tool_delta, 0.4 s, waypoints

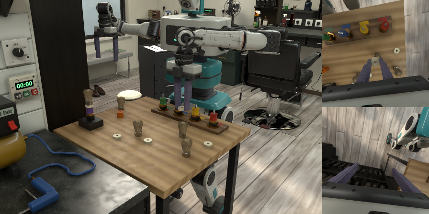R -295 361 1635, 0 100 0, 80 0 -61, 128. L 82 419 1056, 0 100 -2, 74 -1 -68, 31. Base. Camera 542, 0 37 93, 100 0 0

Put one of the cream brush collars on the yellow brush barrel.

R500500501 L579481500501502502490
